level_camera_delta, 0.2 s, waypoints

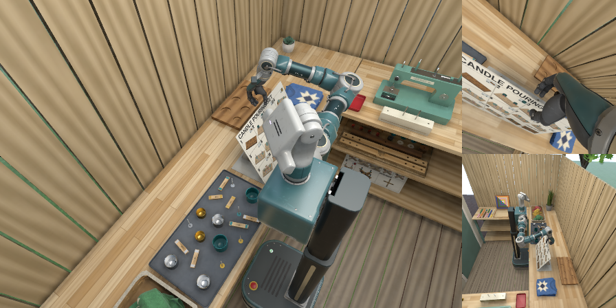R 75 895 971, 32 93 -20, -78 37 50, 36, tips 15 21 124, 24 72 126, 6 73 125, -10 40 67, -21 39 60. Base. Camera 1187, -5 79 61, 100 6 0

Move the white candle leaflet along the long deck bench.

R503537498500499501500t500500500i500500500m500500500r500500500l499500500 B500500500
